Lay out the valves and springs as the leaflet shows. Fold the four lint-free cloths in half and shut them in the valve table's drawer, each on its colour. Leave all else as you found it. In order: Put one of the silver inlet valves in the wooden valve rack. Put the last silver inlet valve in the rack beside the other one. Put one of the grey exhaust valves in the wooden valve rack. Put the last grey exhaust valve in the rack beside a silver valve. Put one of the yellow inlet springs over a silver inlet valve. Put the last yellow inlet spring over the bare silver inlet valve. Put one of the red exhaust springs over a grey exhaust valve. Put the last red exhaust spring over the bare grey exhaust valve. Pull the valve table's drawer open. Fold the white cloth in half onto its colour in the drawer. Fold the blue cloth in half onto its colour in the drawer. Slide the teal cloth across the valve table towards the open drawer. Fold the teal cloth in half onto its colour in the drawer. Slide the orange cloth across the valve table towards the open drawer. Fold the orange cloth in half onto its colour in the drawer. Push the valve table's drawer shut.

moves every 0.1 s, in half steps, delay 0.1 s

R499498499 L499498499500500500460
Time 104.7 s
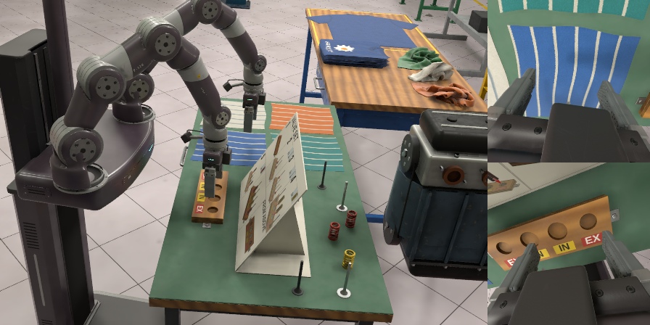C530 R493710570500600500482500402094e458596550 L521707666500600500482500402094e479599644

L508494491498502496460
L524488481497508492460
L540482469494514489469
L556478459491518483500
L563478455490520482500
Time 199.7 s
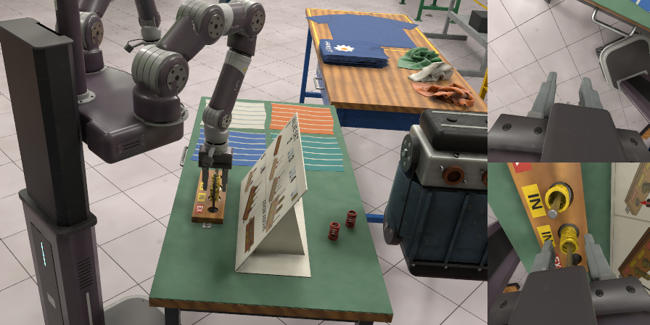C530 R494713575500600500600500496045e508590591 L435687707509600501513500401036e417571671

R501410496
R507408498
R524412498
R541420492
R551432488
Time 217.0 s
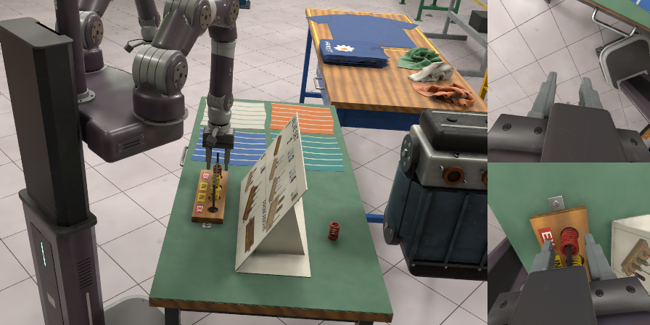C530 R495712606500600500600500496045e491586598 L435687707509600501513500401036e417571671

R501414499501500499500e482422461 Le501500501
R504410496
R511412488
R528420477
R545428465
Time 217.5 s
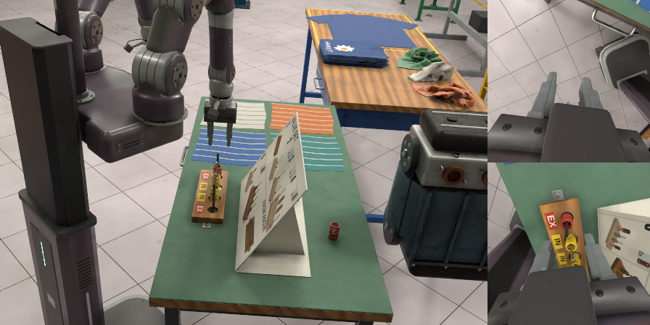C530 R497691604501600501600499496045e488568589 L434687707509600501513500401036e417571671

R554436458499500501500
R558440454
R560440452
R558440454
R558440456
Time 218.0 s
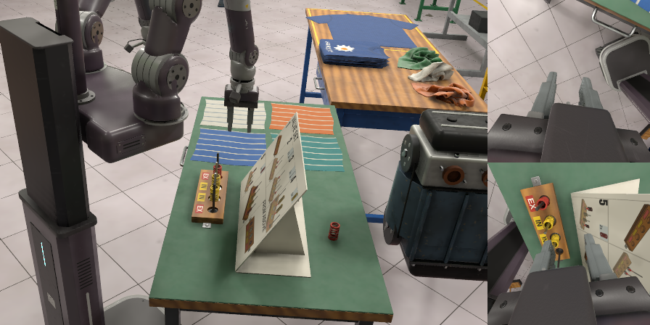C530 R512674594500600501600500496045e492554573 L435687707509600501513500401036e417571671

R560440458
R560442458
R563444455
R565448452
R568458449
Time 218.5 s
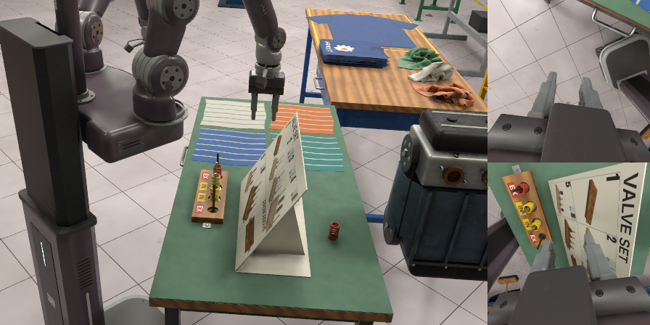C530 R528658582500600501600500496045e493546559 L435687707509600501513500401036e417571671

R571476443
R574490438
R578494433
R578496433
R578498436
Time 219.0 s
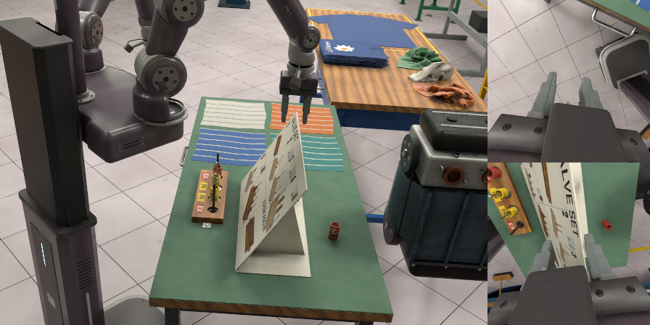C530 R548653567499600501600501496045e500546551 L435687707509600501513500401036e417571671

R577500440
R572502442
R568510441
R564528445
R558546451
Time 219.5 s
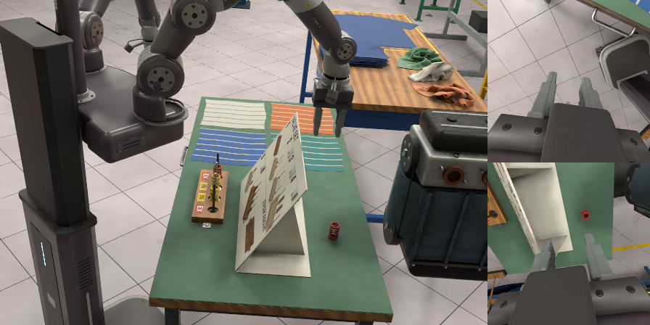C530 R567655551499600501600501496045e513553544 L435687707509600501513500401036e417571671

R549562452
R539572454
R526582467
R517590480
R507594487
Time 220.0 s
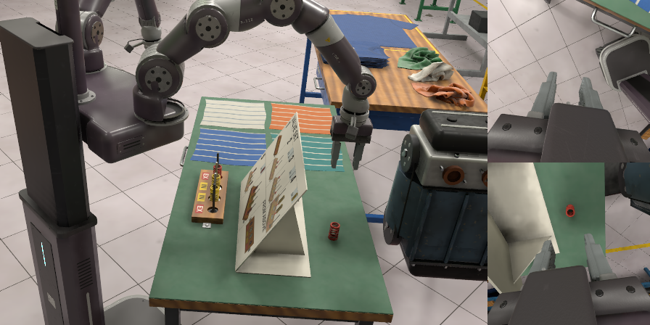C530 R578674541499600501600501496045e526568539 L435687707509600501513500401036e417571671

R503594494
R501596499
R500594500
R499582501
R497568500
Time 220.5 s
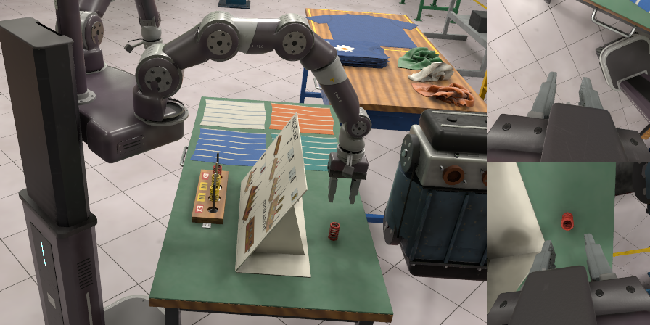C530 R580699540499600500600501496045e534587538 L435687707509600501513500401036e417571671

R499552499
R500534497
R499516499
hold
hold
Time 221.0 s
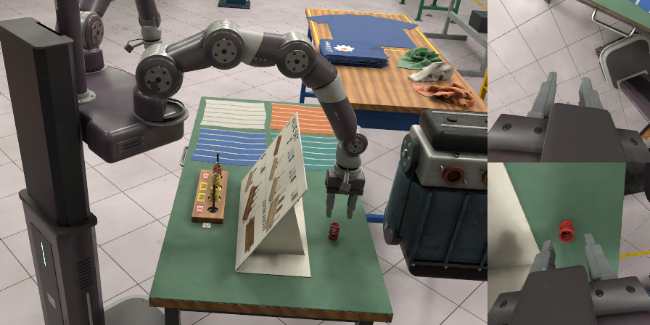C530 R580709540500600500600500496045e537597538 L435687707509600501513500401036e417571671

R499498499
hold
hold
R497498500
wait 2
R496506499
R494514497
R493522496
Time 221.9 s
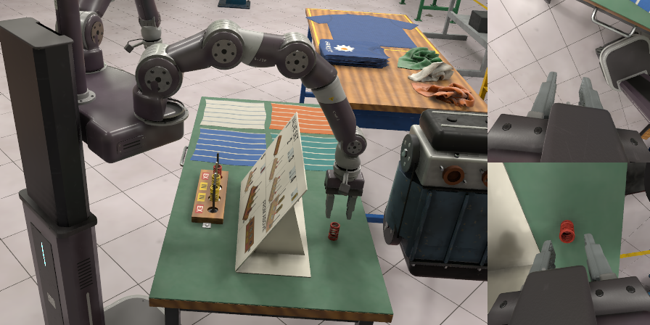C530 R579711540500600500600500496045e537597539 L435687707509600501513500401036e417571671

R493528496
R494530497
R496530499500502500500
R496528499
R497524500500500500500
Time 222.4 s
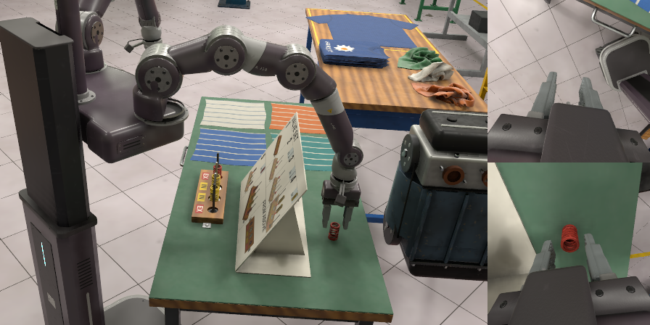C530 R578720540499600500600501495045e538606538 L435687707509600501513500401036e417571671

R497518500
R497512500
R499504499
hold
hold
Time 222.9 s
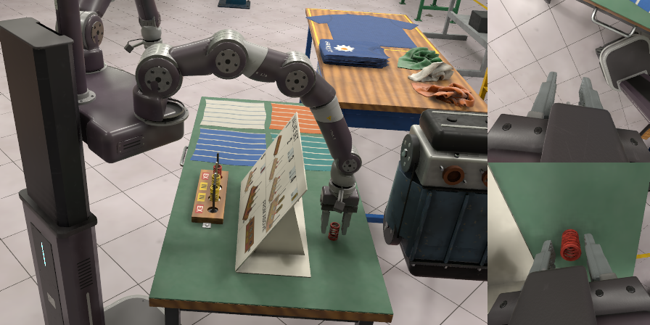C530 R578723540499600500600501495045e538609538 L435687707509600501513500401036e417571671

hold
R500498500500500500495
R501498499
R501498499500500500495
hold
R499498499501500499495
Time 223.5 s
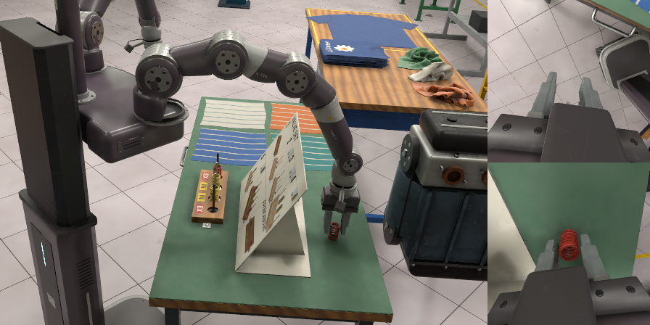C530 R579723540499600500600501495035e538609538 L435687707509600501513500401036e417571671

hold
R499496499500500500495
hold
R497498500500500500495
hold
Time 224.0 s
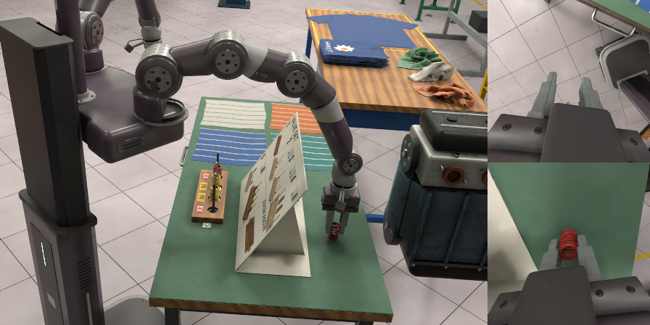C530 R579723540499600500600501495027e538609538 L435687707509600501513500401036e417571671

R499498499500500500495
hold
R499494499
R497476500
R500454500
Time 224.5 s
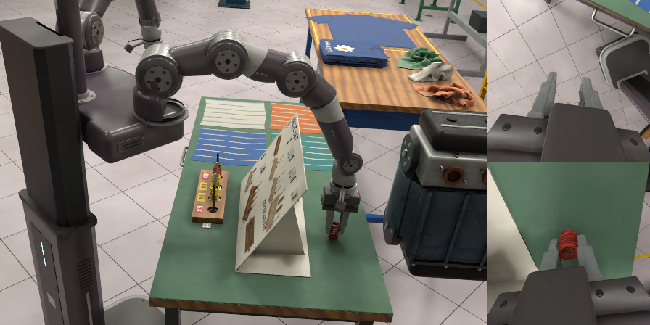C530 R579721540499600500600501495026e538607538 L435687707509600501513500401036e417571671

R501430499
R501412499
R500404500500500500500
R497402500
R494404500499498501500
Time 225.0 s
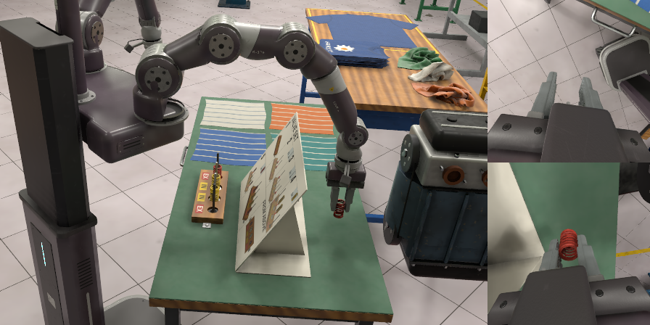C530 R580701540501600500600499495026e535592538 L435687707509600501513500401036e417571671

R494406500
R493408504
R490410507
R486410506
R482410505
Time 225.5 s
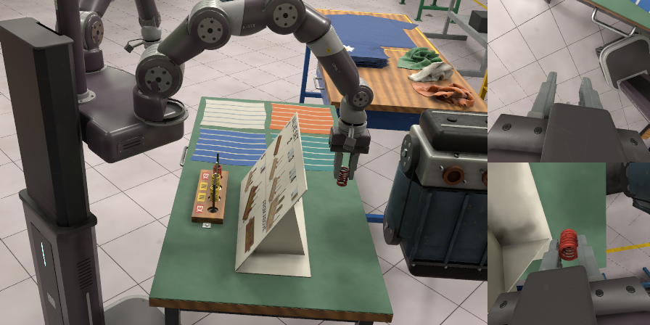C530 R578676541501600500600499496026e528572539 L435687707509600501513500401036e417571671

R469414506
R455420509
R445420511
R441424513
R430438513500498503500
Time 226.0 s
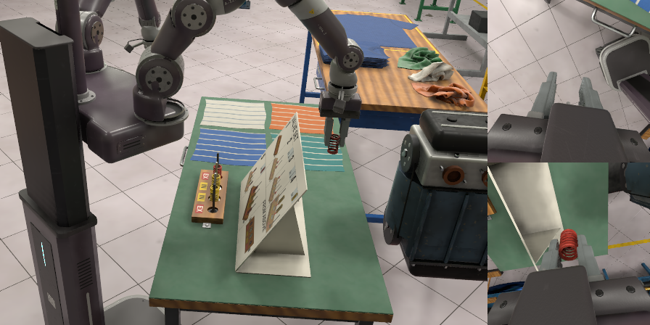C530 R566652544501600500600499496026e511552540 L435687707509600501513500401036e417571671

R420456512500496503500
R413476513501492501500
R410492516501490501500
R408506517500492503500
R408520520500492503500
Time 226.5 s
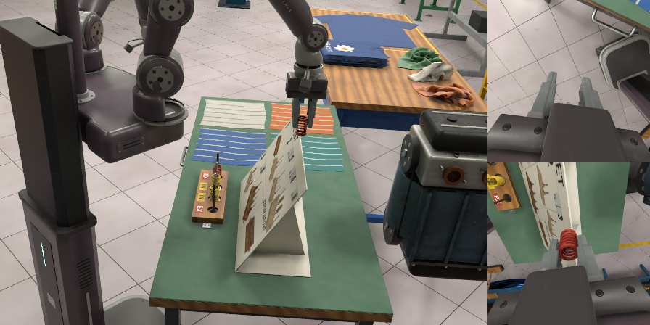C530 R546646548501600500600499502026e496542540 L435687707509600501513500401036e417571671

R416538519500494503500e478492509
R424554516501494501500e496502510
R430560513501496501500e506512514
R432562513501496501500e510518515
R432558513500496500500e515520519
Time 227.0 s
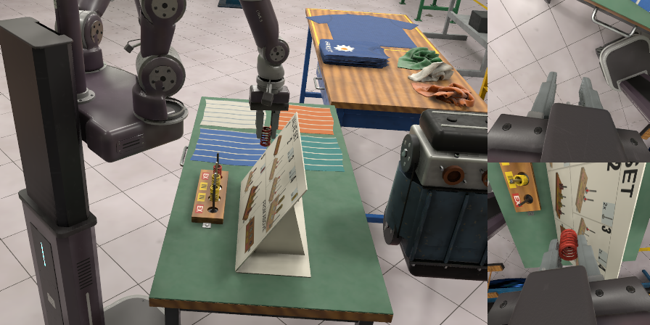C530 R525659553500600499600500507026e490541543 L435687707509600501513500401036e418571671

R431554514500496500500e518520525
R430552516501496501500e519524529
R432552516503496500500e509532531 Le501502501
R434556514501496499500e496544530 Le503500503
R434560511500496500500
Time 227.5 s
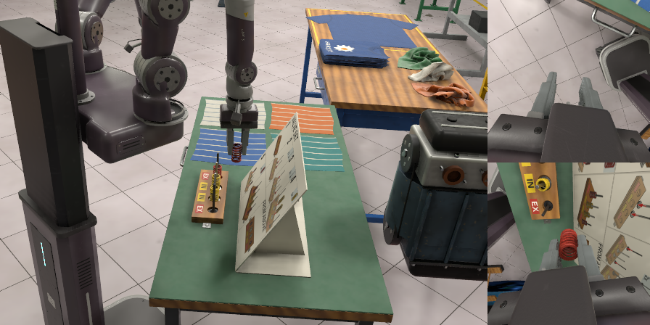C530 R504677558500600500599500511026e494551552 L435687707509600501513500401036e418571671

R442560511
R455556509500498500500
R470548505
R484536502
R493520499
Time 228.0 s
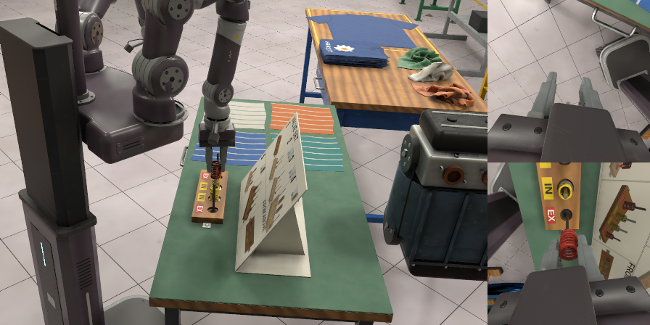C530 R494691560500600499599500513026e498563563 L435687707509600501513500401036e418571671

Re401508427
Re399502423
Re398500424
Re398502424
Re398502424
Re398502424
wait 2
R500506497e514508505
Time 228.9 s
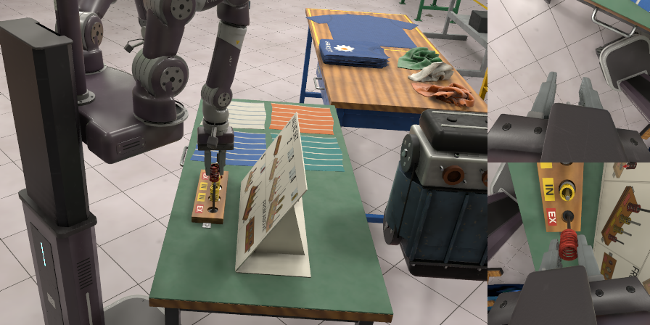C530 R494692560500600500599500513026e499566564 L435687707509600501513500401036e418571671

R500512494e517516505 Le503500503
R500520494
R500526497
R497528497
R497528497
